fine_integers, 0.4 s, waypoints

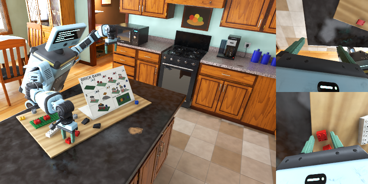R 524 -664 41, -1 0 -100, -97 26 0, 54. L 471 302 293, 0 0 -100, -47 -88 0, 110. Base. Camera 1025 -1449 831, -13 87 -47, 98 18 7
52443,-66383,4104,19101,-24855,-15,5354,47066,30212,29285,30455,-7584,-38,11000,0,0,0

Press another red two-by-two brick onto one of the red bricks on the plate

52483,-66356,3243,19130,-24892,-105,5354,47094,30194,29356,30475,-7591,-5,11000,-17,20,1
